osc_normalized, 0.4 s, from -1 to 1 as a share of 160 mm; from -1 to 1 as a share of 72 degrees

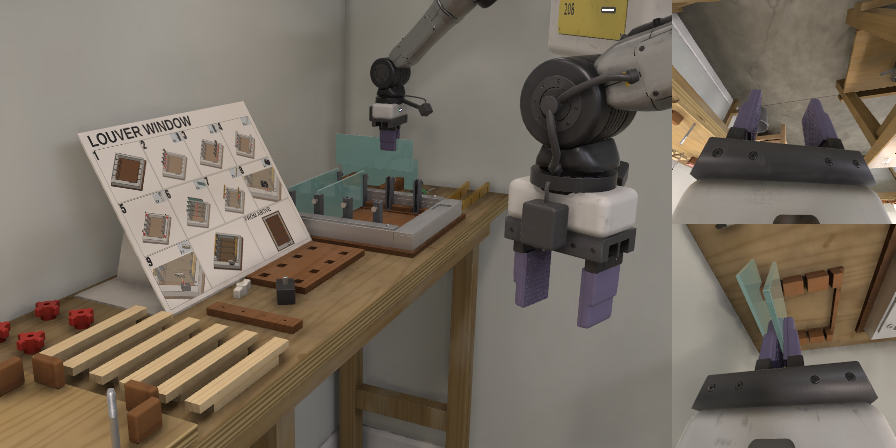R 211 -804 114, 0 0 -100, 55 83 0, 4. L 266 401 200, 0 1 -100, -57 82 1, 52. Base. Camera 527 1003 453, -10 -95 -28, -99 10 0

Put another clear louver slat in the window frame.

[0.032, 0.123, 0.275, -0.004, -0.002, 0.091, 0.94, 0.000, 0.000, 0.000, 0.000, 0.000, 0.000, -0.11, 0.000, 0.000, 0.000]
